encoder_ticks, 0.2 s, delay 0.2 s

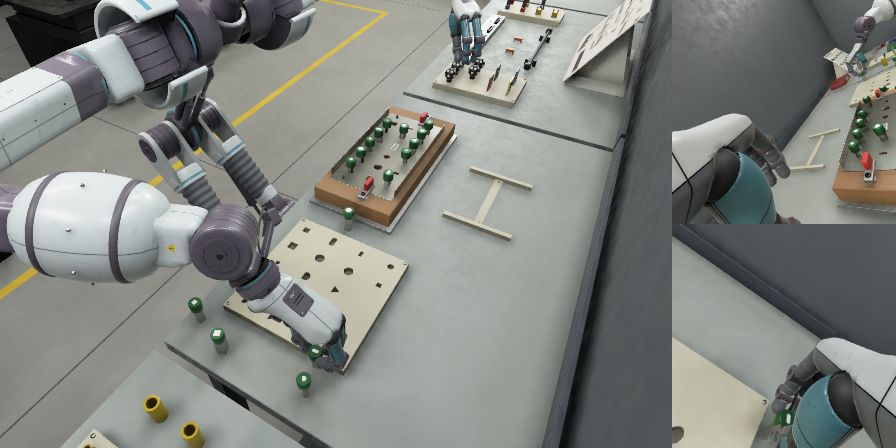R joints 143 80 -118 115 68 -50 37, 688 -429 914, 0 0 -100, 99 11 0, 13, tips 22 41 153, 34 73 154, 9 77 154. L joints 147 111 -107 119 -54 53 133, 523 484 1029, 29 -29 -91, -64 65 -41, 50, tips 21 -23 154, 30 -93 154, 6 -93 154. Torso joints 372. Base. Camera 925 -699 1567, -41 57 -71, 82 58 0
3669,2964,708,3362,2826,1474,2470,13,22,41,153,34,73,154,9,77,154,3725,3308,832,3400,1436,2648,3560,50,21,-23,154,30,-93,154,6,-93,154,372,0,0,2048

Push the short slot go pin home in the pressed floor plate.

3728,2961,744,3410,2920,1418,2388,0,23,56,148,32,65,151,8,70,151,3725,3308,831,3400,1436,2647,3559,49,21,-23,154,30,-93,154,6,-93,154,372,0,0,2048
